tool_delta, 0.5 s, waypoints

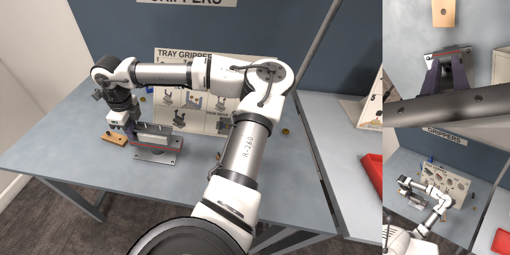R -201 445 386, 0 100 0, 16 0 99, 18. Base. Camera 527, 0 74 68, 100 0 0

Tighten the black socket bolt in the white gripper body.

R499498500500500457500
